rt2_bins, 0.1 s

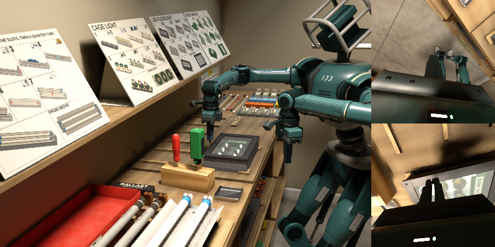R 549 -84 118, 2 -2 -100, -50 -86 1, 8. L 370 277 141, -1 1 -100, 0 -100 -1, 0. Base. Camera 947 1518 675, -17 -94 -29, -98 19 -2

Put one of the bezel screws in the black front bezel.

0 137 143 127 128 130 127 255 128 128 128 128 128 128 255 128 128 128
